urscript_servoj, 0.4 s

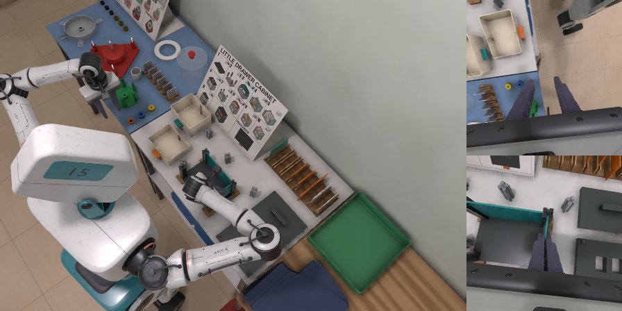R joints 101 38 -111 132 -119 81 109, 425 -153 95, 45 -9 -89, -19 -98 0, 3. L joints 115 75 -90 119 -72 107 -54, 350 340 247, 0 0 -100, -98 18 0, 44. Torso joints 344. Base. Camera 30 -464 1402, 37 26 -89, 65 -76 5
servoj([1.7670, 0.6701, -1.9401, 2.3001, -2.0834, 1.4182, 1.9025]) # right
rq_move(249) # right
servoj([2.0042, 1.3062, -1.5745, 2.0772, -1.2600, 1.8720, -0.9376]) # left
rq_move(167) # left
set_torso([0.344])
set_base([0.000, 0.000, 0.0000])

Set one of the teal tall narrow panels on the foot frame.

servoj([1.7617, 0.6646, -1.9550, 2.2950, -2.0972, 1.4087, 1.9108]) # right
rq_move(255) # right
servoj([2.0048, 1.3042, -1.5741, 2.0741, -1.2589, 1.8736, -0.9382]) # left
set_torso([0.343])
set_base([0.000, 0.000, 0.0001])
